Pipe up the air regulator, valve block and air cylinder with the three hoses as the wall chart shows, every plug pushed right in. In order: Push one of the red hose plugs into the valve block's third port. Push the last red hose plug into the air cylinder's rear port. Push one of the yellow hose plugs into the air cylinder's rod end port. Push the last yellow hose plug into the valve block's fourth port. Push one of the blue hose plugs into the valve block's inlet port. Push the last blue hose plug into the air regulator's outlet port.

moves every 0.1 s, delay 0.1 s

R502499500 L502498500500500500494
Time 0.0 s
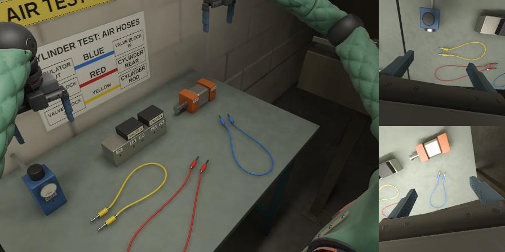C541 R526605509500600500575500566110e640604497 L414618382500600500576500566110e422617268

L506501502e499499507
L513505505500501500482e501492503
L524511510501504501500e502487503
L535515514502508502482e501490506
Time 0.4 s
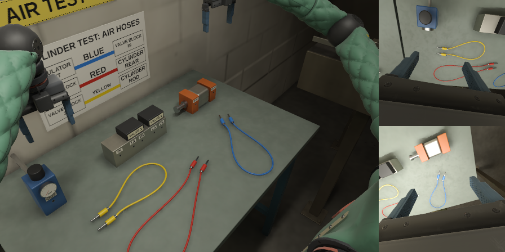C541 R526606509500600500575500566110e640604497 L419621384499600501577500564091e423613267

L546522519503513502500e499497511
L554528523503519502482e497504516
L556530524504522502500e496508521
L557531526505523502478
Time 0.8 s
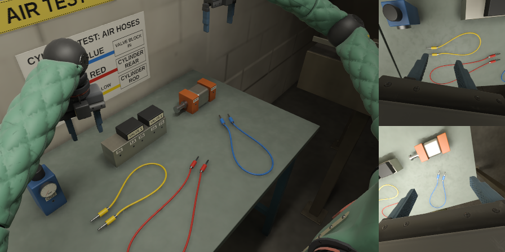C541 R526606509500600500575500566110e640604497 L440632393496600505591501542055e422613271

L557530526505523501500
L560531527505524500500
L560530526506523500500e496513532
L559530526506523500500e497511534
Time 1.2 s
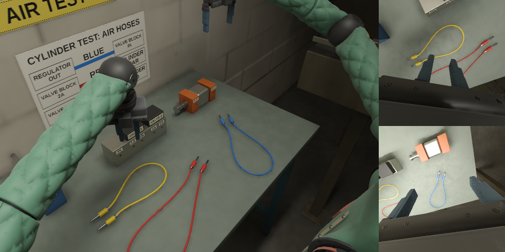C541 R526606509500600500575500566110e640604497 L463646404498599514599500510033e420618282

L560531527506524500500e498513540
L558529526506523499500e499517542
L558532525505523498500e500520544
L556534524505523498500e501522543
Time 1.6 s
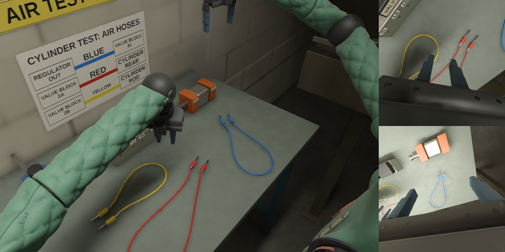C541 R526606509500600500575500566110e640604497 L488660415505598521597500476033e420623298

L546538520505519498500
L533541514504514499500
L520537508502508499500
L508528502
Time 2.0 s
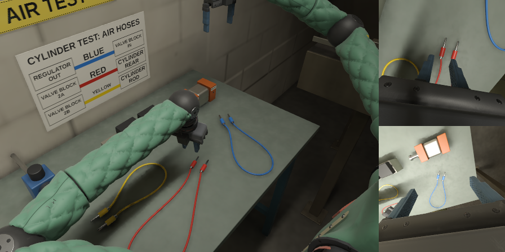C541 R526606510500600500575500566110e640604497 L502675421511597523590501456033e421630308

L502516499
L500506498
hold
hold
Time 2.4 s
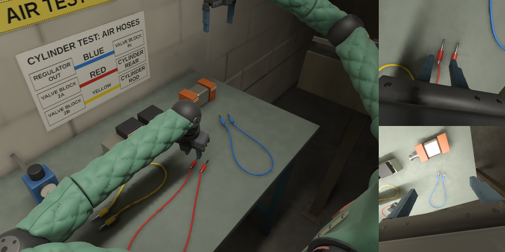C541 R526605509500600500575500566110e640604497 L504681421512596524590500456033e421635309

hold
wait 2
L501497498
hold
hold
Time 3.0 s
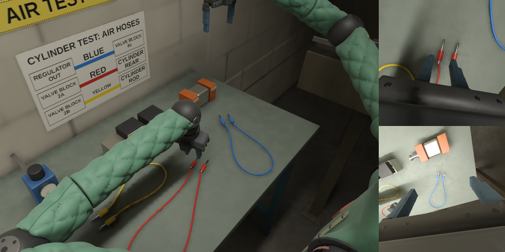C541 R526606510500600500575500566110e640604497 L504681421512596524590500456033e421635309

hold
L499507499
L499517499500501500500e499509499
L498527499
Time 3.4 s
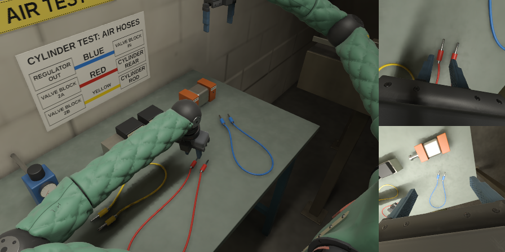C541 R526606510500600500575500566110e640604497 L503683421512596524590500456033e421637309

L499530499
L499526498
L499515499
L500507499
